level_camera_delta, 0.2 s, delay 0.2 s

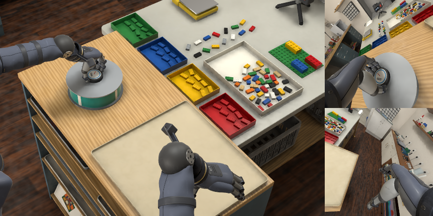R 145 1052 683, 0 100 0, 95 0 30, 96, tips 15 -12 123, 21 106 124, 4 106 125, -13 107 122, -28 104 102. L -208 1277 1317, 1 100 2, -61 2 -79, 54, tips 15 -12 124, 21 -82 125, 4 -81 125, -12 -77 122, -27 -79 109. Camera 2218, 2 74 67, 100 -3 0

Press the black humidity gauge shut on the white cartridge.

R500500500 L501497500500500500484t501479497i500513499m500507499r500502500l500502500
